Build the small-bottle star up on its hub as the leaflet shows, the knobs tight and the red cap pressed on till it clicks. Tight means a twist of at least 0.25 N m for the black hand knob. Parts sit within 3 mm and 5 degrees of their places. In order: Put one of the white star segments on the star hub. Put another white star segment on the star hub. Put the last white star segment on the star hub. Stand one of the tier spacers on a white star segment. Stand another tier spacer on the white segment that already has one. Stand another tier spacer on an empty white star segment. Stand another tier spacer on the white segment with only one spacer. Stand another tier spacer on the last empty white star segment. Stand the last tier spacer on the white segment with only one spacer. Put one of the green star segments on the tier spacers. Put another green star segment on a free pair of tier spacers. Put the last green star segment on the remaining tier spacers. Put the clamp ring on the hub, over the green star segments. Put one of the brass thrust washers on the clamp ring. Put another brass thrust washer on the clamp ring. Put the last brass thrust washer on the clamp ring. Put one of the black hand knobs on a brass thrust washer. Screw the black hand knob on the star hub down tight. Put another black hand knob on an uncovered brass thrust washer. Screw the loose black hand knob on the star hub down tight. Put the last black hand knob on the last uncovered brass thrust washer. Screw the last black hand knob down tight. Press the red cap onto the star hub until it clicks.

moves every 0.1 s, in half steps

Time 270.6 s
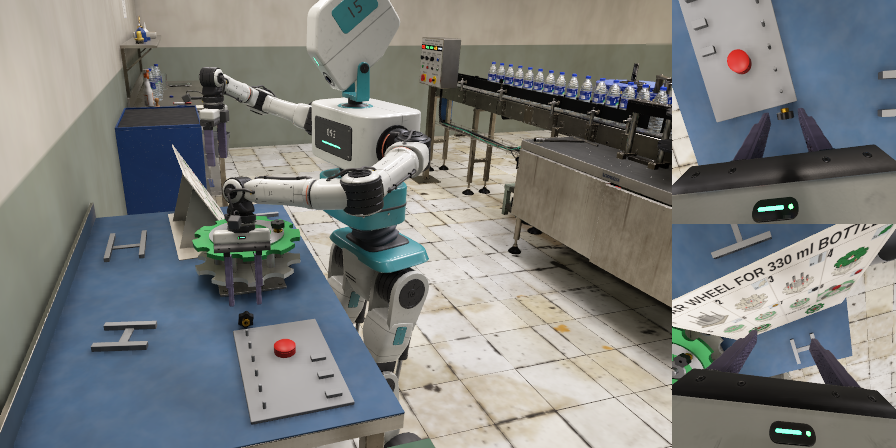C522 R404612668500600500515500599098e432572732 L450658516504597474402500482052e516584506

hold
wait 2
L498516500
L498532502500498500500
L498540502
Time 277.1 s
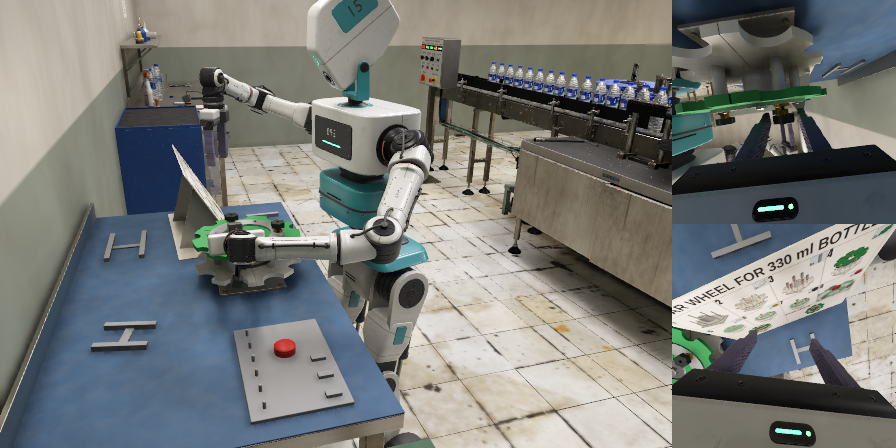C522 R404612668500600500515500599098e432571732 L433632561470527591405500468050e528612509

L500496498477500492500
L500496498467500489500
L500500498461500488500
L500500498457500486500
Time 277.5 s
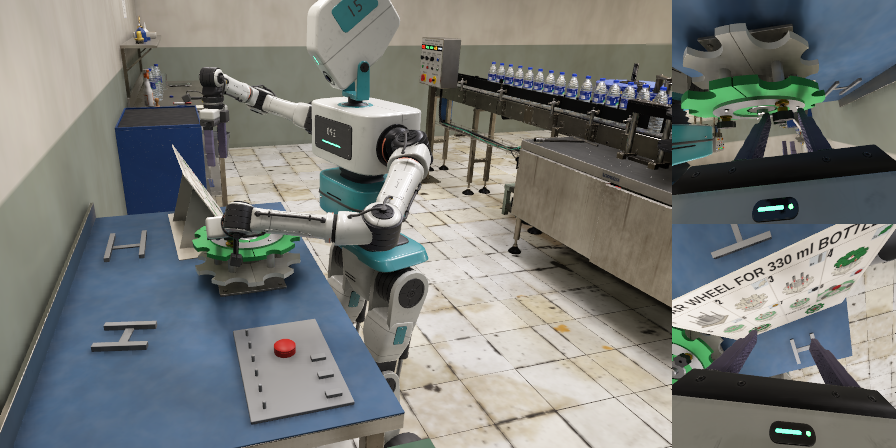C522 R404612668500600500515500599098e432571732 L433632561473553581405500468050e527603506

L502500498453500483500
L502500498450500483500
L500502496450500483500
L500502496450500483500
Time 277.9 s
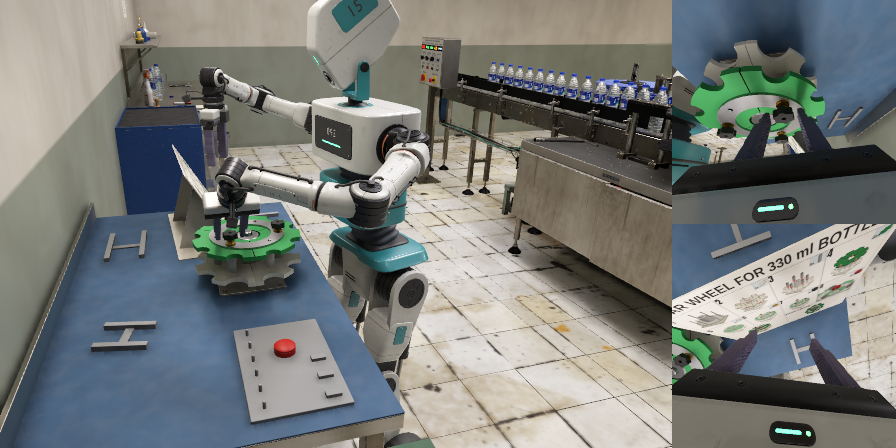C522 R404612668500600500515500599098e432571732 L434632560482581555405501468050e519590506

L502502496448500482500e446434520
L502502496450502483500
L500502496453500485500
L500504496457500486500
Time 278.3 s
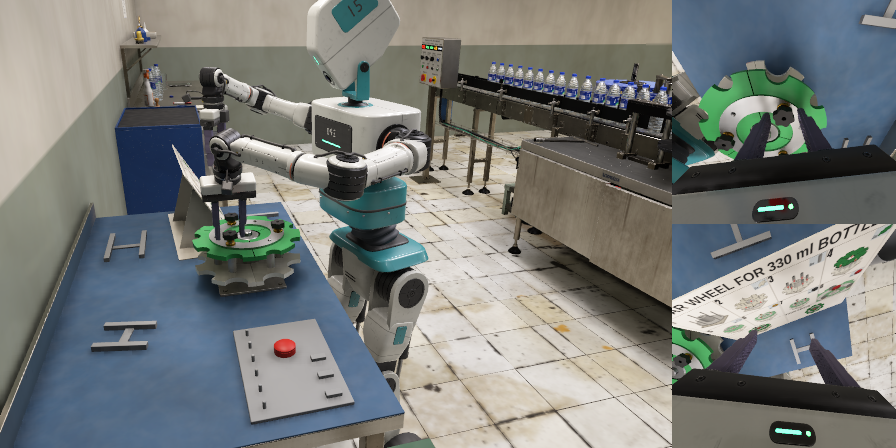C522 R404612668500600500515500599098e432571732 L434633560491596526405500468050e507577512

L500502496461500486500
L500502498467500489500
L500502498475500493460
L500500498486500497460
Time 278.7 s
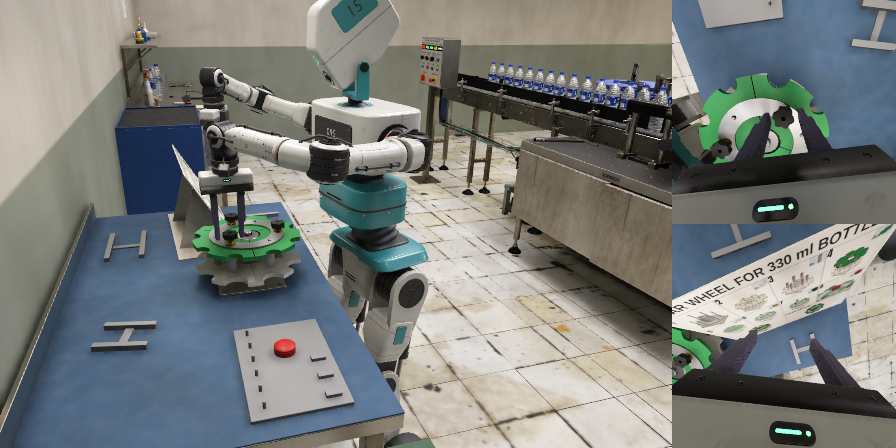C522 R404612668500600500515500599098e432571732 L434633559500600500405500468050e498571519

L500500500496500498460
hold
L502502502502502500460
L498500500502500502490
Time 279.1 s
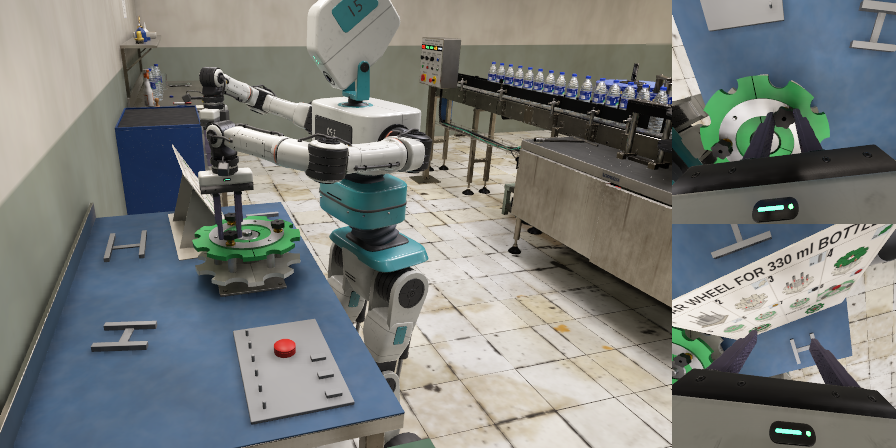C522 R404612668500600500515500599098e432571732 L434633559500600500405500468035e497571520

L498500500500500500490
L498500500500500502490
hold
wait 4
L500500500502548500500e502496498
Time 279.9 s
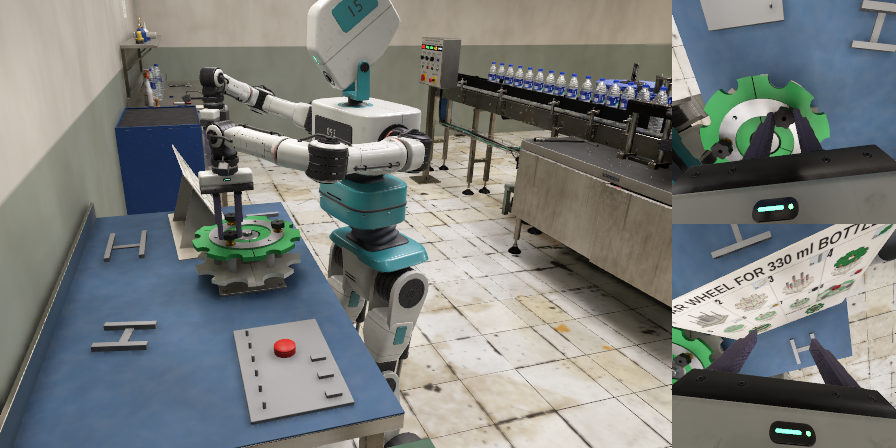C522 R404612668500600500515500599098e432571732 L434633559500600500405500468035e497571520

L500500500502598500500
L500500500500616500500
L500500500500618500500
L500500500502618500500e502502498
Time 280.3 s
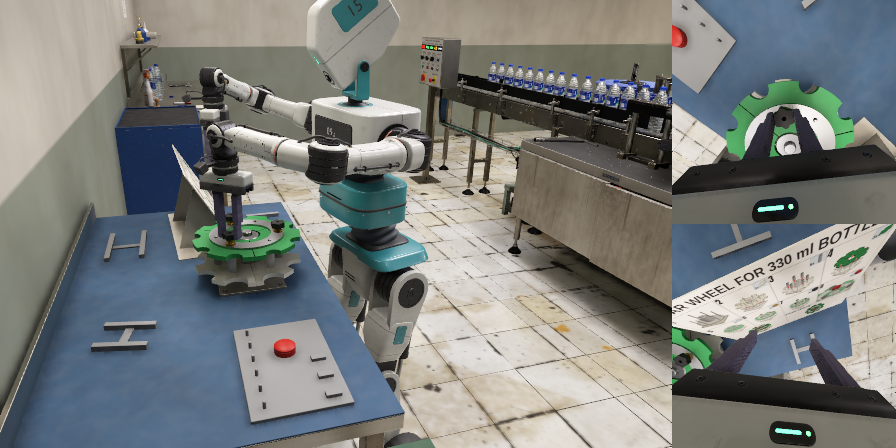C522 R404612668500600500514500599098e432571732 L434633559500600500411500545035e497572520

L500500500502618500500
L500500500500618500500
L500500500500616500500
L500500500500616500500e502502498
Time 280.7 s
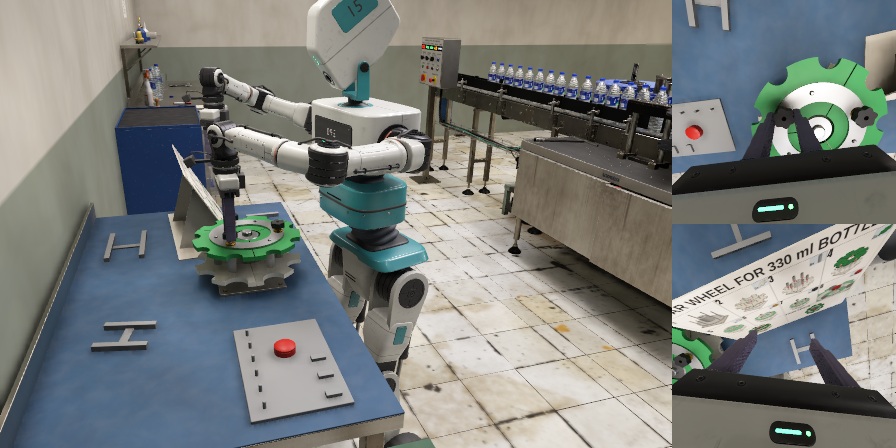C522 R404612668500600500515500599098e432571732 L434633559500600500478500598035e497573520

L500500500500618500500
L500500500500618498500
L500500500500618500500e500500500
L500500500500618500500
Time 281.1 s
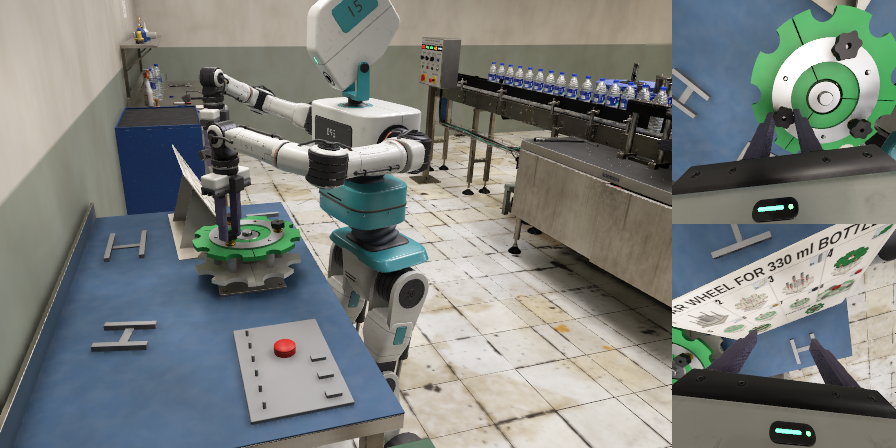C522 R404612668500600500515500599098e432572732 L434633559500600500553500585035e498573520

L500500500500618500500
L500500500500618500500
L500500500500618500500e500500500
L500500500500618500500
